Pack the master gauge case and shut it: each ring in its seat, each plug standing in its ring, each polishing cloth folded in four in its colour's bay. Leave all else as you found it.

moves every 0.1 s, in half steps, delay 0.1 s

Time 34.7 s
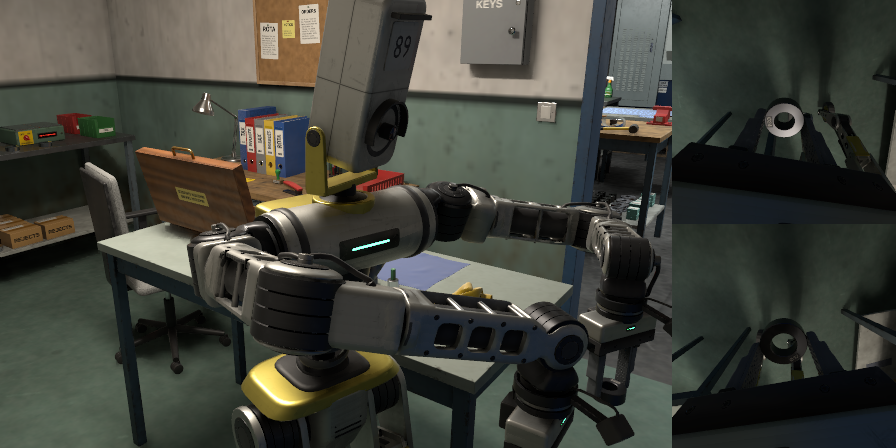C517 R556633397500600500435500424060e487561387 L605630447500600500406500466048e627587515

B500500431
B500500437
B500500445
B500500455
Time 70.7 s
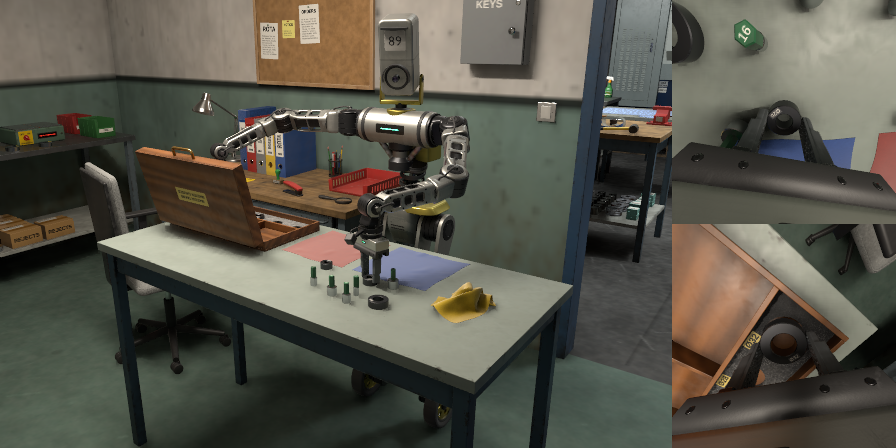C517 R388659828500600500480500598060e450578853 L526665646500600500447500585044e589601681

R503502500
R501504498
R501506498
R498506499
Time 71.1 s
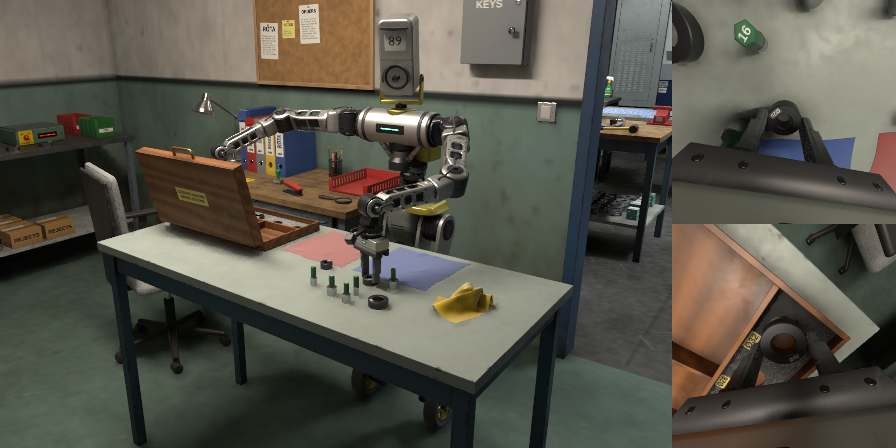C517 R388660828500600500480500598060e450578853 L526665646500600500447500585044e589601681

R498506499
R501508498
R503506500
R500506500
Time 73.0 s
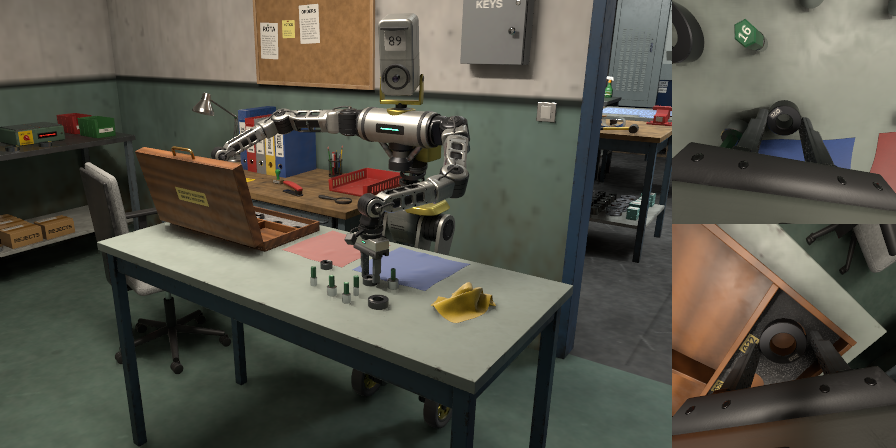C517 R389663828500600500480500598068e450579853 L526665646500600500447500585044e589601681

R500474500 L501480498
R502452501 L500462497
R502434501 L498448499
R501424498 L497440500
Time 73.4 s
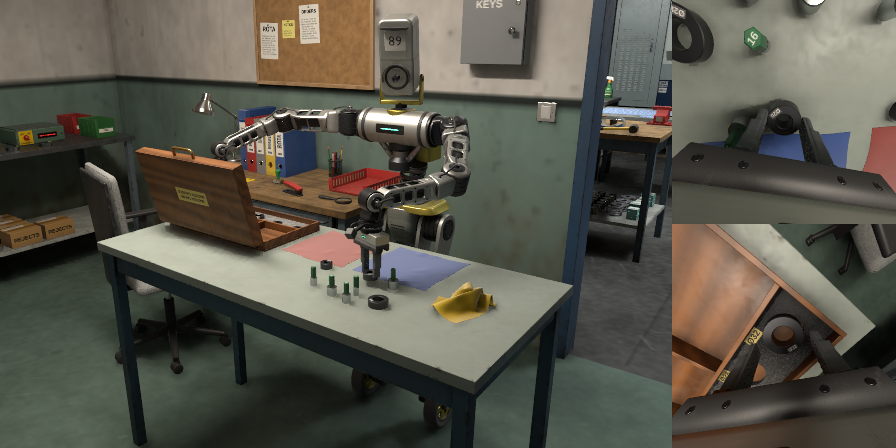C517 R389653828500600500480500598068e452577856 L526658646500600500447500585044e590599680

R509422492500498500500 L499436502
R523430480500494500500 L500436506
R536448465500488500500 L495438515
R546466453500486500500 L486444525500498500500
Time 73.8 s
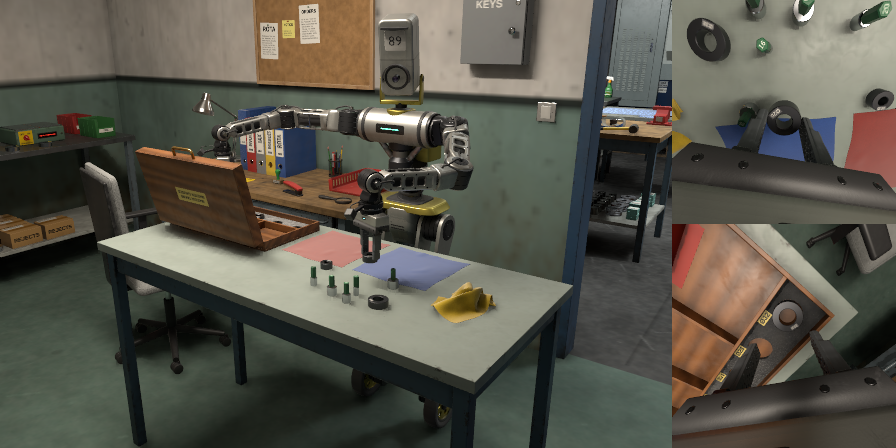C517 R393638824499600500475500597068e455576861 L526644647500600499447500585044e591594678

R553480448500484500500 L477456536500496500500
R560488446500484497500 L469470545501496498500
R567490444500484497500 L466484552501496498500e479494503
R568488443498484499500 L466492555500496500500
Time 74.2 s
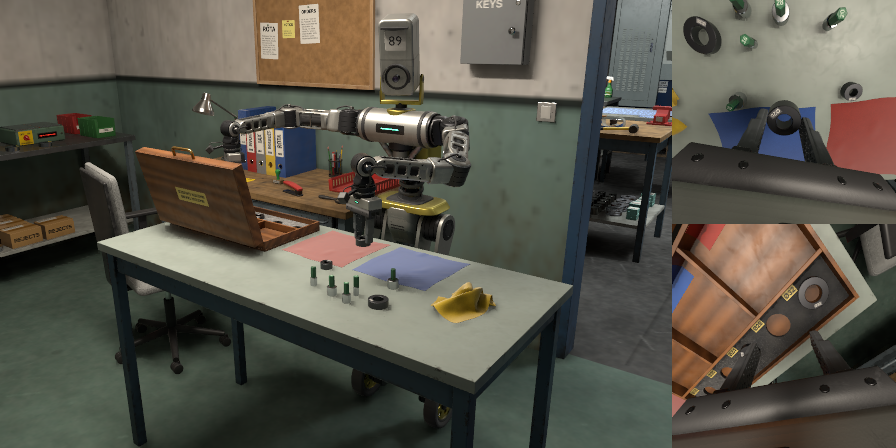C517 R406635812500600500464500593068e456576864 L520637657500600500444500583044e588592679

R570490444500484500500 L467496556500494500500
R570494447500482500500 L469496555500494500500
R567494444498482499500 L467500553502496501500
R567492444498484499500 L464500554502496501500
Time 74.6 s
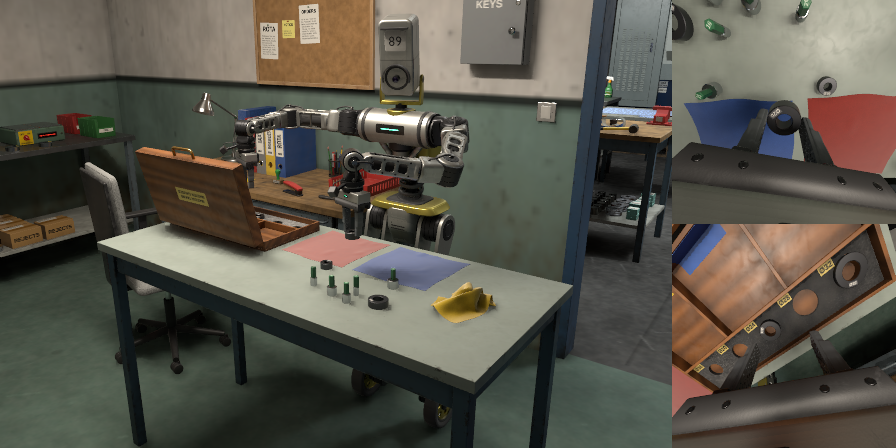C517 R421633800499600500452500588068e456576863 L512636669500600500441500581044e583593680

R564490447498484499500 L466498555500494500500
R562490450500482497500 L467496556
R560490452501482498500 L467498556500496500500
R560488449500484500500e481484467 L469498555500494500500e484504510
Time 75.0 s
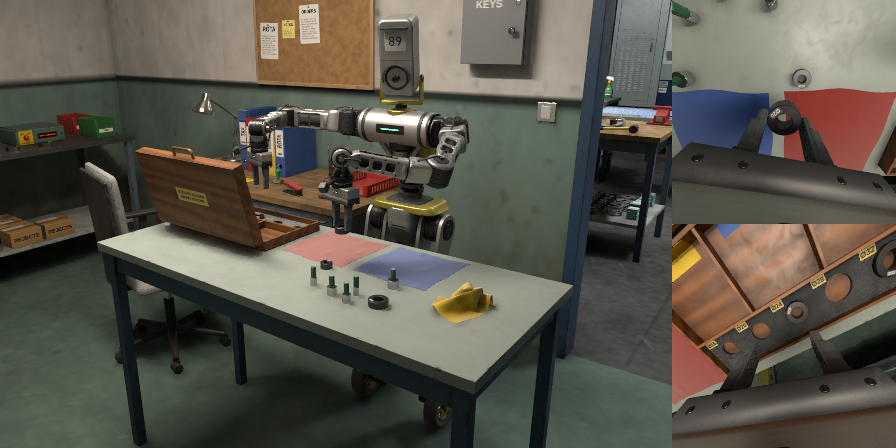C517 R435630788500600500441500581068e453575858 L505636681500600500438500579044e576595683

R559490447498484499500 L470498553500494500500e468498515
R559488447498484499500e478482458 L470496550501496498500e466498518
R556494450500486500500 L469496548502496501500
R548496460500488500500 L473496540
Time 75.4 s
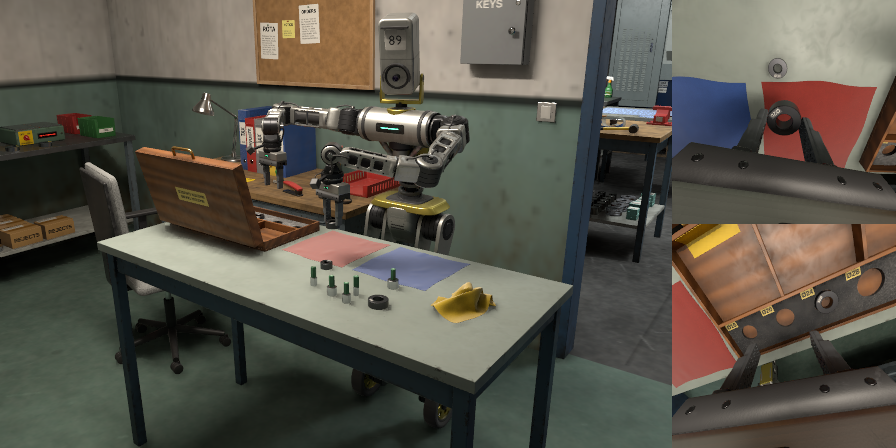C517 R448629777500600500432500573068e448572849 L498636692500600500435500576044e569595686

R536494468498490499500 L478494531500498500500
R524496478498492499500 L487496521
L494498510
R503500497
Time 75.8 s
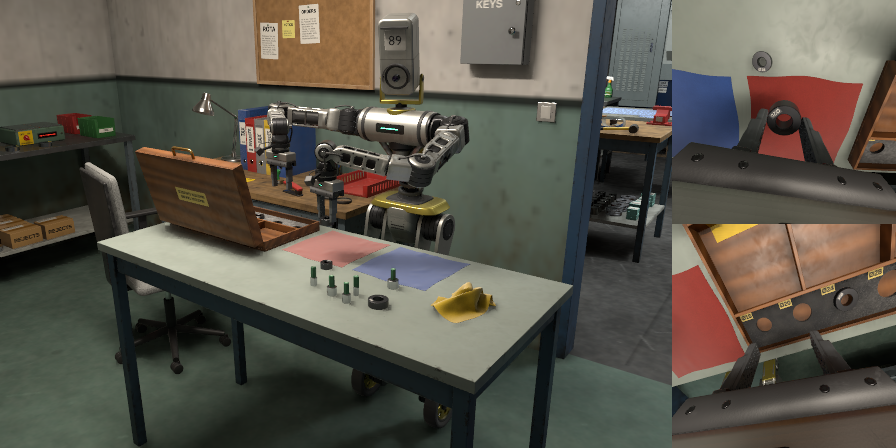C517 R454628772500600500428500569068e446570844 L495635697500600500435500576044e565594688

hold
hold
B500500498
B500500491
B500500481
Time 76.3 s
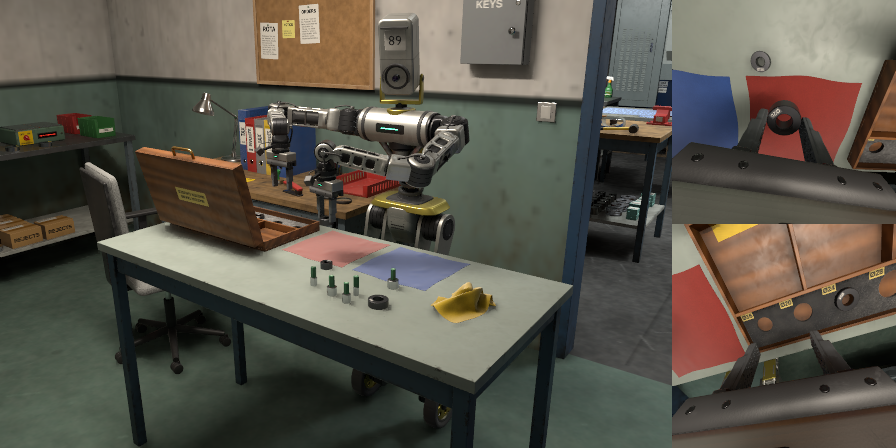C517 R453628773500600499429500570068e447570845 L494635698500600500435500576044e564594688

L499498502 B500500469
B500500458
R500500503 L499498502 B500500448
L499498502 B500500440
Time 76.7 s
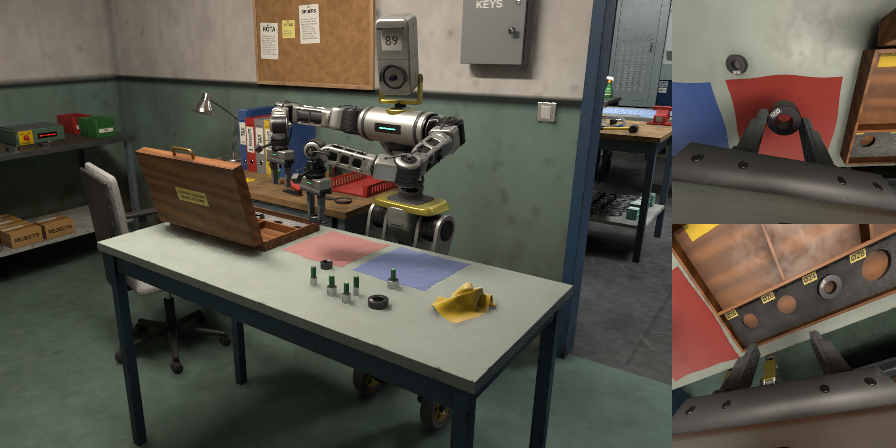C517 R452628785500600499436501577068e451570855 L484635706500600500443500582044e555594689

B500500433
L499498502 B500500428
R499500502500502500500 B500500425
B500500423
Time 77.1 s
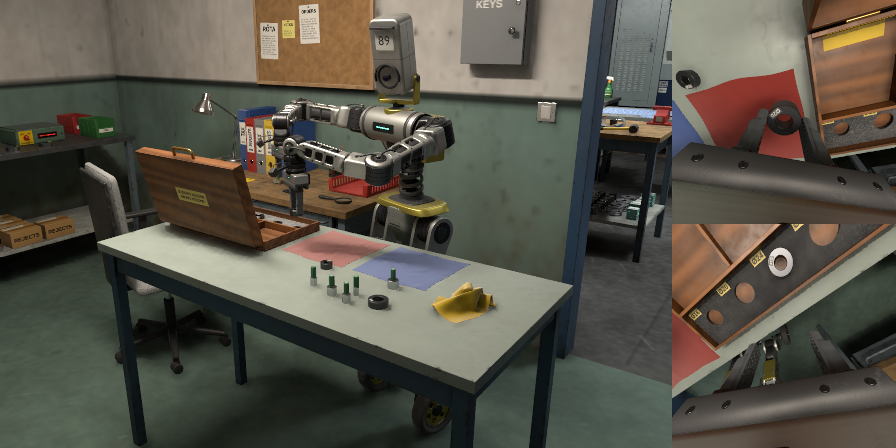C517 R453628813500600499457501590068e471571883 L465635728500600500465500594044e528594696

B500500423
B500500426
B500500430
B500500435
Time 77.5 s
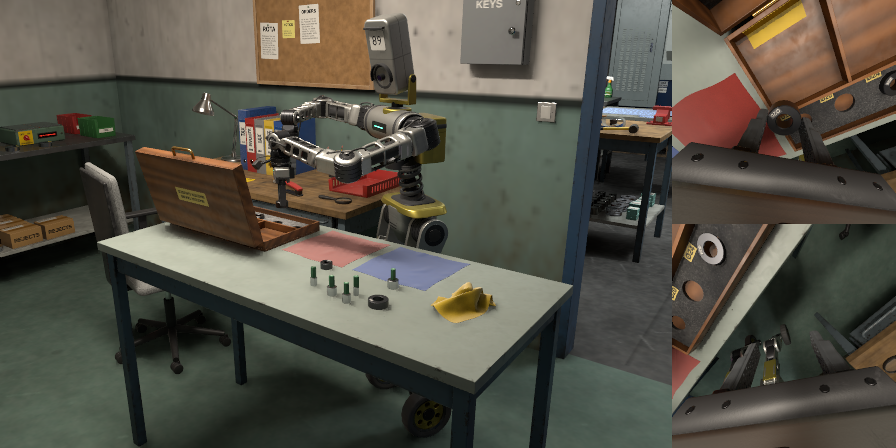C517 R460628839500600499479501598068e494571903 L453635753500600500487500599044e507594708

R501500498 B500500442
B500500450
L501500498 B500500460
B500500471
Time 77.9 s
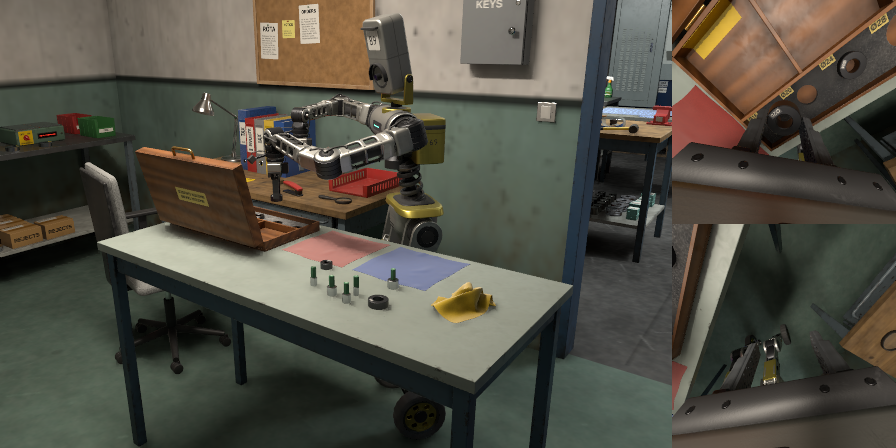C517 R468628855500600499494501600068e512571913 L448635772500600500503500600044e494594718

B500500483
R498500496 L500498497
hold
R498500499500498500500
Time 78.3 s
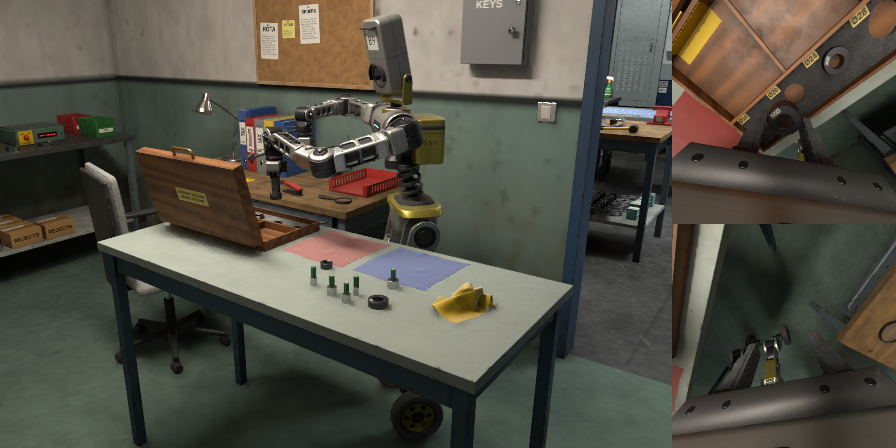C517 R470628857500600499497501600068e515570914 L447635775500600500505500600044e492594720

hold
hold
hold
L500500500
L499504507
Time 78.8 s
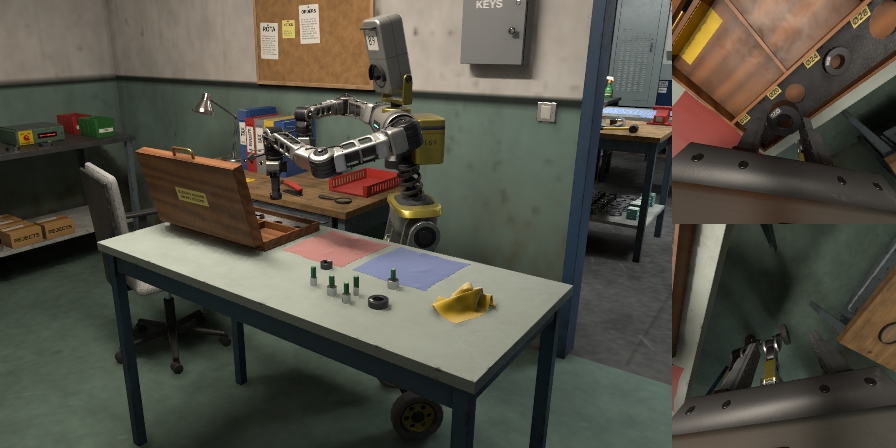C517 R470628857500600499496501600068e515571914 L447635775500600500505500600044e492594720

L498512514
L497520519
L493526520
L496532520
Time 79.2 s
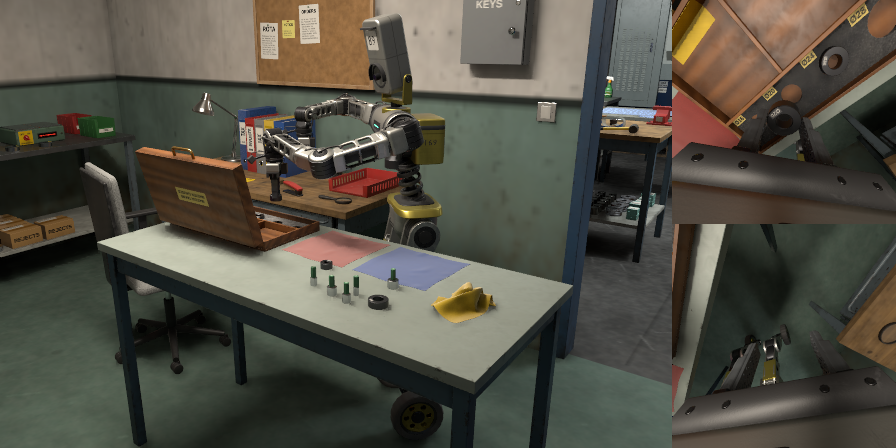C517 R470628857500600499496501600068e515571914 L447639778500600500505500600044e492596724

L500534516
L499528510
L499518504
L499508502
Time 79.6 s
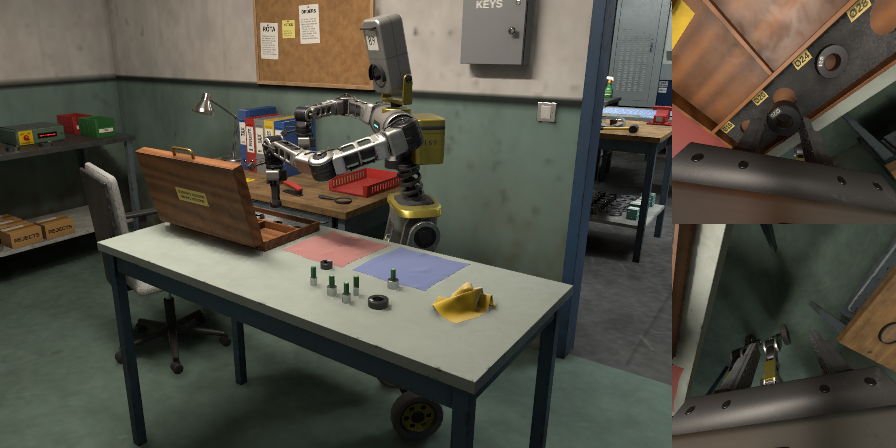C517 R470628857500600499496501600068e515571914 L446645781500600500505500600044e492599726

L500502500
hold
hold
L501508498
L501520498
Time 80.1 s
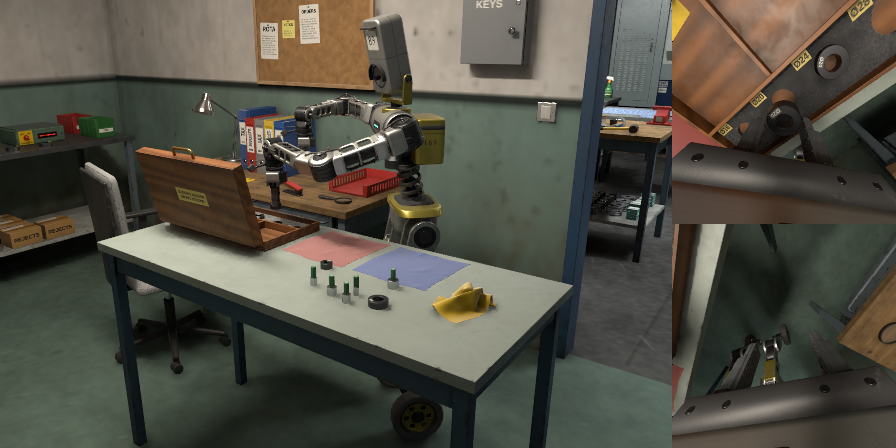C517 R470628857500600499496501600068e515571914 L446646781500600500505500600044e492599726

L500530500
L498534499
L500536500
L502536501
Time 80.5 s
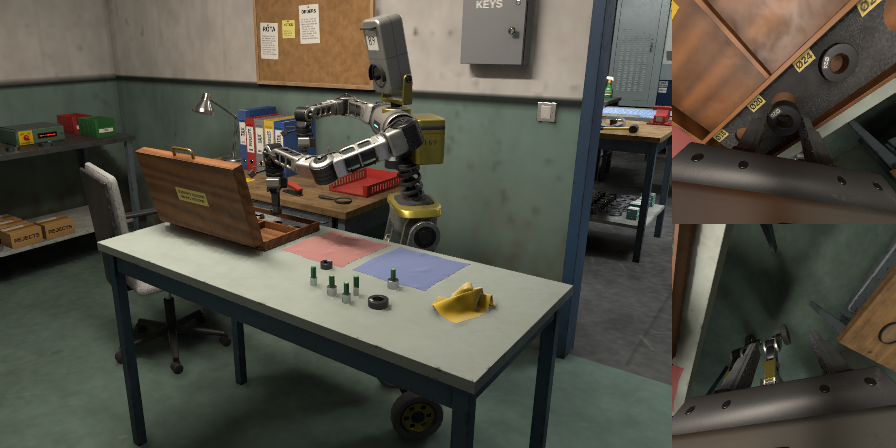C517 R470628857500600499496501600068e515571914 L446653781500600500505500600044e493603726

L500528500
L501520498
L501508498
hold
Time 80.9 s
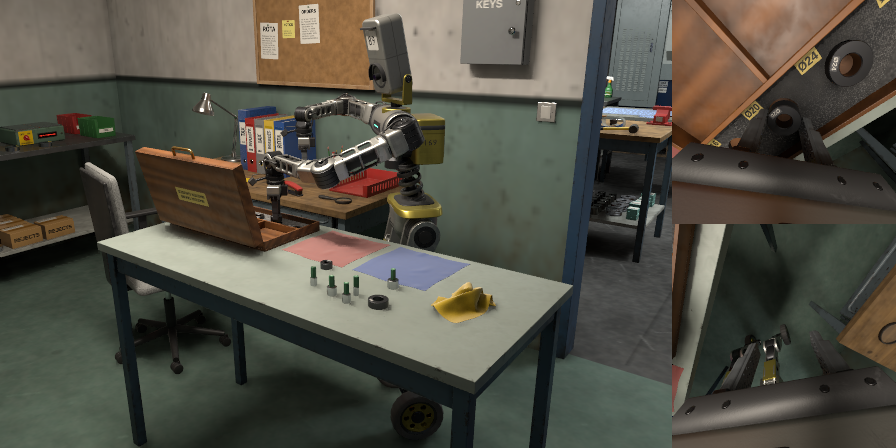C517 R470628857500600499496501600068e515571914 L446659781500600500505500600044e494605727

L500498500
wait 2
L500500500
L502502501
L502504501
L500506500
